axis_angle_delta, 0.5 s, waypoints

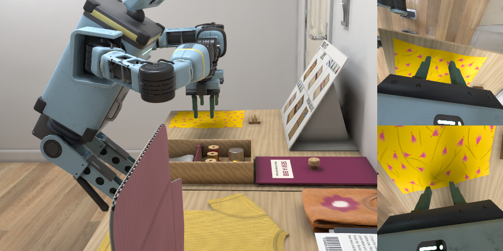R 405 -203 44, 0 0 -100, 100 -5 0, 44. L 411 -28 44, 0 0 -100, 100 -5 0, 44. Base. Camera 546 -1693 467, -12 95 -29, 99 11 -5

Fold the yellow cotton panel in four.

right position: -0.1 -0.1 -3.3; rotation: 0.37 -0.90 0.22 0.1
left position: -0.1 -0.1 -3.2; rotation: -0.55 -0.57 0.61 0.1
base: 0.0 0.1 0.0
